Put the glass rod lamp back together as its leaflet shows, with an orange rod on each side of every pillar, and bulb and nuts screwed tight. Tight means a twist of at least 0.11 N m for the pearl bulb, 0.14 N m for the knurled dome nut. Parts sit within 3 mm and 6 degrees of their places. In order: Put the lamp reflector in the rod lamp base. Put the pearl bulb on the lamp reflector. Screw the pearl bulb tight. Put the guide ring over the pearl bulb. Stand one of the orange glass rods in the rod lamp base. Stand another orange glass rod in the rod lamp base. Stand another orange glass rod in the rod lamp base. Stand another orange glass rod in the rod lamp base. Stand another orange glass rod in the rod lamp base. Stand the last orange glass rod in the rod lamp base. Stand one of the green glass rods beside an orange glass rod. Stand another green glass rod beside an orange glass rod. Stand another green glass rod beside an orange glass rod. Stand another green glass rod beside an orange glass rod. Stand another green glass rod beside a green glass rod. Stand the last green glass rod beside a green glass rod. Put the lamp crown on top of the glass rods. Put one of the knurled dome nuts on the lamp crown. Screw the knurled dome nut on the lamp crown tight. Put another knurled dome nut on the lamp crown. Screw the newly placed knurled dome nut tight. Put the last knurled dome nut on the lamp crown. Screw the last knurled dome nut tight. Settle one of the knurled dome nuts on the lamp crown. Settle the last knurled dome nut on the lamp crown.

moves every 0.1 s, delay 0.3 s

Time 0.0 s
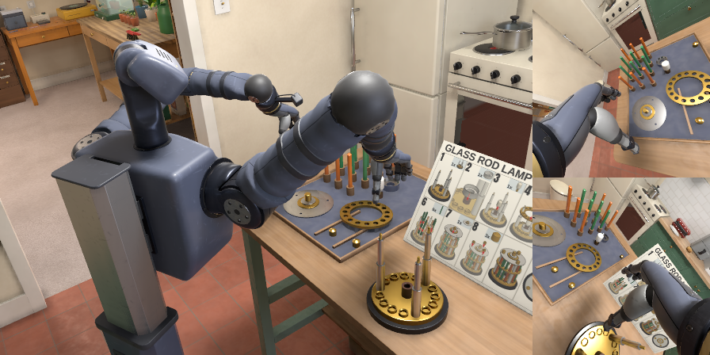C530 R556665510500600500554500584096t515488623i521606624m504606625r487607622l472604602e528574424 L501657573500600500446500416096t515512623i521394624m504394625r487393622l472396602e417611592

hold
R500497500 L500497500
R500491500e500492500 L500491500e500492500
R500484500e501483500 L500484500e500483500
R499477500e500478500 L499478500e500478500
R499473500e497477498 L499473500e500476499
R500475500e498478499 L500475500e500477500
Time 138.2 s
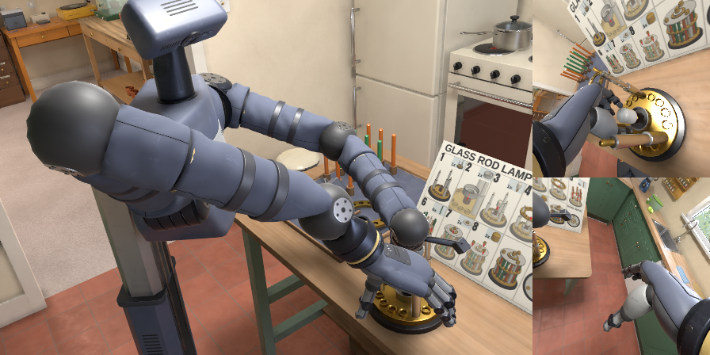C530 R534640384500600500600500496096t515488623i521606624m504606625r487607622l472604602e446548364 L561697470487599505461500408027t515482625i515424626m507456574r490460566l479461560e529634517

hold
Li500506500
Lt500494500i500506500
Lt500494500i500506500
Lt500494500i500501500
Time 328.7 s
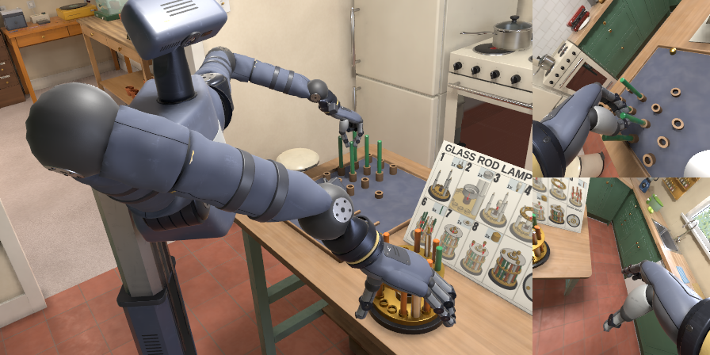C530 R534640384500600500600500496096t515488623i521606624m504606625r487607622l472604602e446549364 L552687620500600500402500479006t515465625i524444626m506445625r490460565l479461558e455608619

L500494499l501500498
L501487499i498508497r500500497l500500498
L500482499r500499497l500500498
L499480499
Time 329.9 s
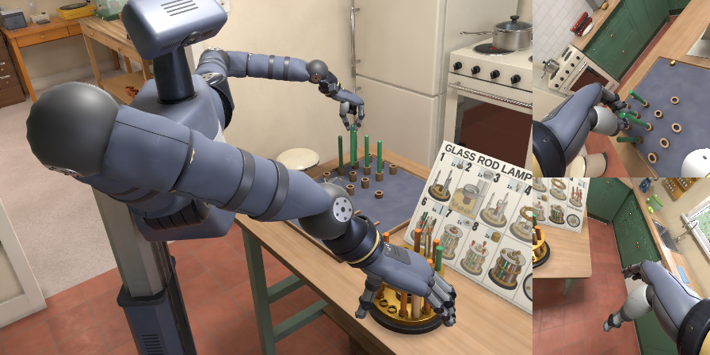C530 R534640384500600500600500496096t515488623i521606624m504606625r487607622l472604602e446549364 L553669615500600500402500481004t515465624i524444626m505446625r490458557l478459552e450608619

L504487461500506500500
L505486458500507500500
L504486457500507500500
L503486456500507500500
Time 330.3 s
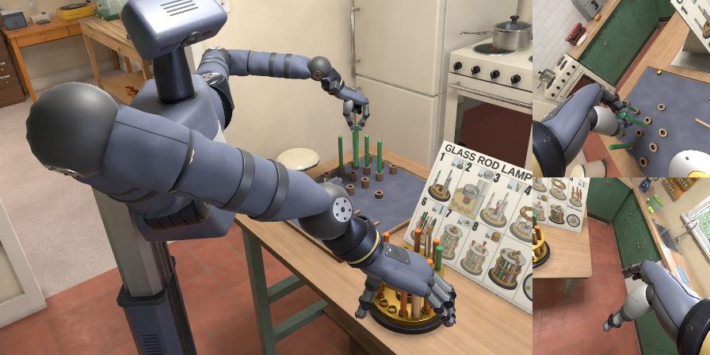C530 R534640384500600500600500496096t515488623i521606624m504606625r487607622l472604602e446549364 L555664601500600500401500489004t515465624i524444626m505446625r490458556l478459551e453607619

L504487458499507500500
L505487458499507500500e522492498
L505485456500507500500
L505484454500507499500e528488495
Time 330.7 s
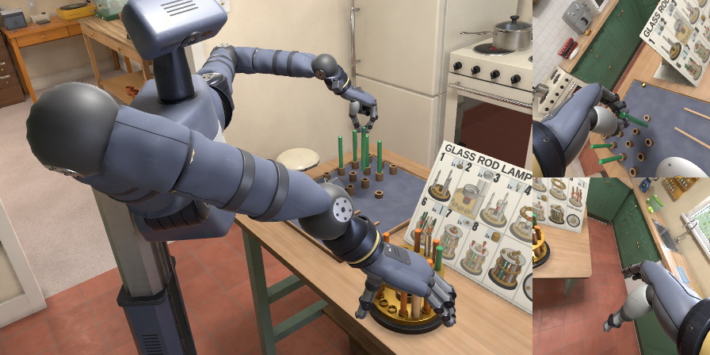C530 R534640384500600500600500496096t515488623i521606624m504606625r487607622l472604602e446549364 L557659584500600500400500498004t515465624i524444626m505446625r490458556l478459551e458606619

Re499502500 L504487454500507500500
L503488455500507500500e530487492
Re498502502 L503487456500507500500
L505485455499507499500e532482487
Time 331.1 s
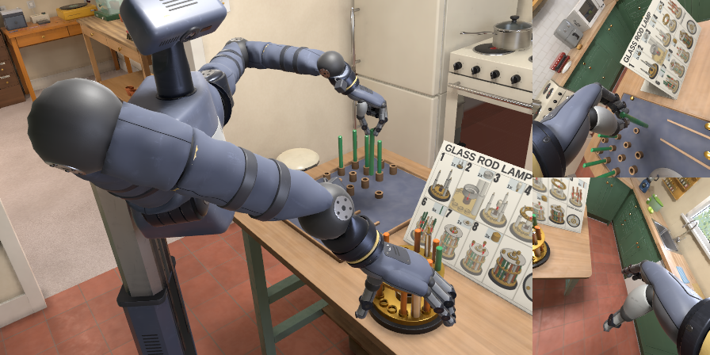C530 R534640384500600500600500496096t515488623i521606624m504606625r487607622l472604602e447548363 L560652562501600500401501510004t515464624i524444626m505446625r490458556l478459551e473602617

L505488457499507500500
L506484458500507500500
L503487458500507500500i498509497m501505498r499499499l500499499
L503484457500507499500e529485480
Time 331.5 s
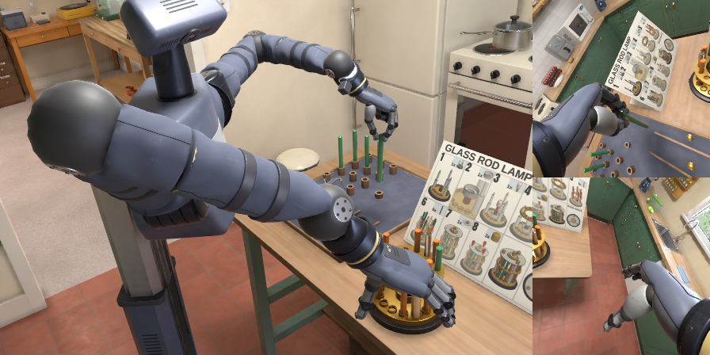C530 R534640384500600500600500496096t515488623i521606624m504606625r487607622l472604602e446548363 L562647545501600499402501519004t515464624i524444626m505446625r490458556l478459551e483598613

L503485456500507500500
L503486455499507500500
L504487454499507500500
L505487455500507500500e527485470
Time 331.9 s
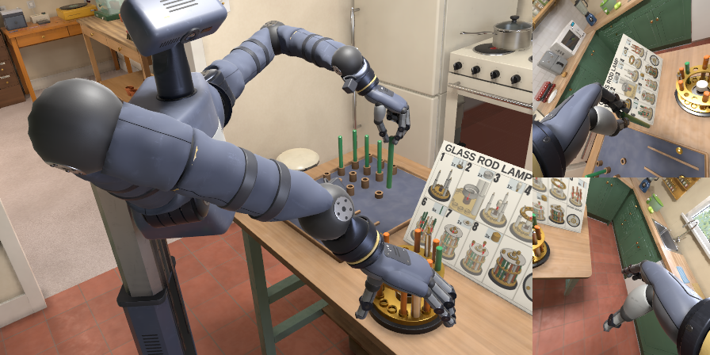C530 R534640384500600500600500496096t515488623i521606624m504606625r487607622l472604602e446548364 L564640524501600500405501531005t515464624i524444626m507446626r490457556l478458551e501589603

L505488456500507499500
L505490457499507499500
L505494457499507500500
L505497456500507500500
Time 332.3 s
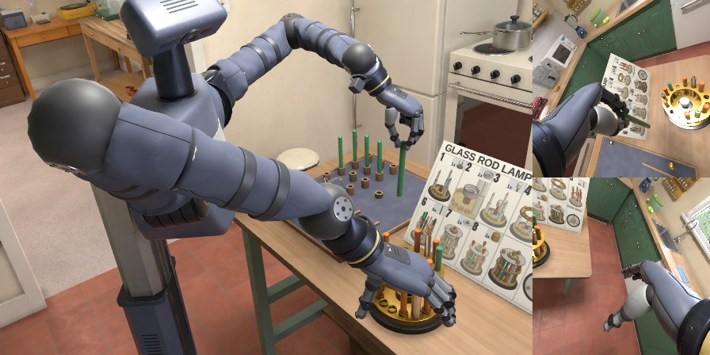C530 R534640384500600500600500496096t515488623i521606624m504606625r487607622l472604602e446548364 L567634505501600500409501541005t515464624i524444626m507446626r490457556l478458551e513583590

L505498455500507499500e520493464
L505499455499507499500
L506499458499506499500
L507499462500506499500
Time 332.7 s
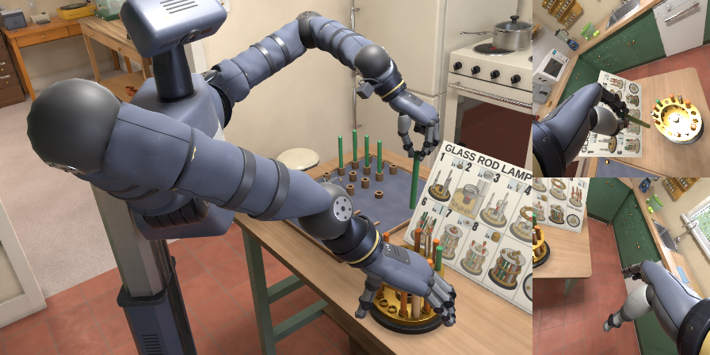C530 R534640384500600500600500496096t515488623i521606624m504606625r487607622l472604602e446548364 L569633485501600499414502551005t515464624i524444626m507446626r490457556l478458551e523581575

L505500468500505500500
L502503473499504500500
L501510478499503499500
L501518484500502499500
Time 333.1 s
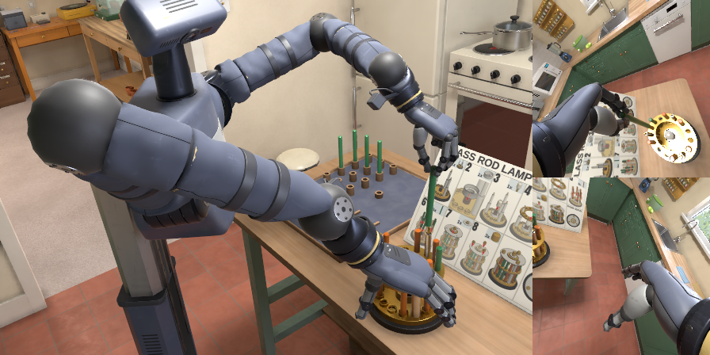C530 R534640384500600500600500496096t515488623i521606624m504606625r487607622l472604602e446547364 L572632470502600499418502558005t515464624i524444626m507446626r490457556l478458551e528581564

L501524492500501500500
L500526498
L499526501
L499525500t503487496i498509496
